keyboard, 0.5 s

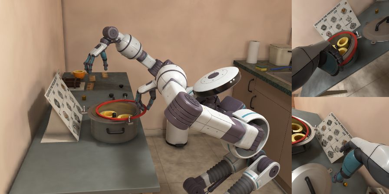R -294 484 1814, 0 100 0, -76 0 -65, 103, tips 21 -4 153, 34 119 155, 9 119 155. L 20 603 1485, 0 100 0, 100 0 5, 6, tips 22 -46 152, 33 -72 154, 9 -72 153. Base. Camera 762, 1 34 94, 100 -4 0

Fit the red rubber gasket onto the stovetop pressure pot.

L> a12 s2 x6
